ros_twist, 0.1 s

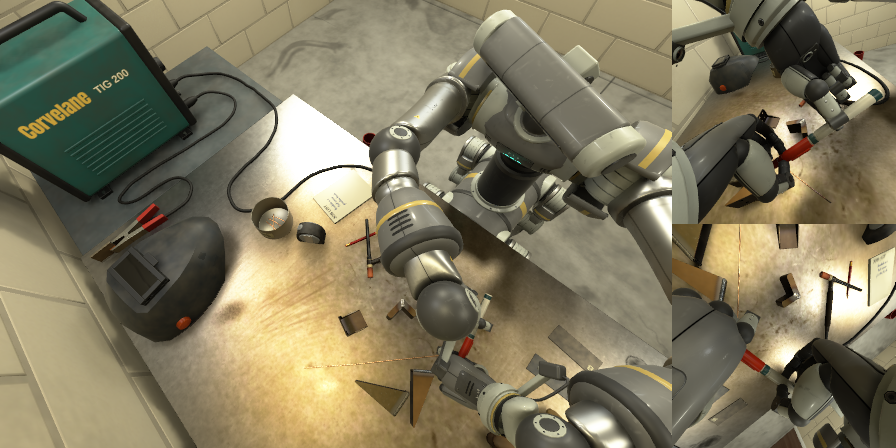R 646 152 166, -41 73 -55, -17 -65 -74, 0, tips 13 29 90, 16 46 91, 6 38 53, -9 36 47, -18 35 43. L 713 165 137, -37 -3 -93, -34 93 11, 0, tips 12 -30 90, 16 -46 90, 5 -38 53, -9 -36 47, -18 -35 42. Camera 838 55 745, -24 -35 -90, -70 70 -9

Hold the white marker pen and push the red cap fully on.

right_twist: {linear: {x: 0.016, y: 0.007, z: -0.005}, angular: {x: 0.00, y: 0.00, z: 0.00}}
right_gripper: {position: 0.000}
right_thumb: {thumb_x: 0.000, thumb_y: 0.000, thumb_z: 0.000}
right_index: {index_x: 0.000, index_y: 0.000, index_z: 0.000}
right_middle: {middle_x: 0.000, middle_y: 0.000, middle_z: 0.000}
right_ring: {ring_x: 0.000, ring_y: 0.000, ring_z: 0.000}
right_little: {little_x: 0.000, little_y: 0.000, little_z: 0.000}
left_twist: {linear: {x: -0.012, y: -0.007, z: 0.002}, angular: {x: 0.00, y: 0.00, z: 0.00}}
left_gripper: {position: 0.001}
left_thumb: {thumb_x: 0.000, thumb_y: 0.000, thumb_z: 0.000}
left_index: {index_x: 0.000, index_y: 0.000, index_z: 0.000}
left_middle: {middle_x: 0.000, middle_y: 0.000, middle_z: 0.000}
left_ring: {ring_x: 0.000, ring_y: 0.000, ring_z: 0.000}
left_little: {little_x: 0.000, little_y: 0.000, little_z: 0.000}
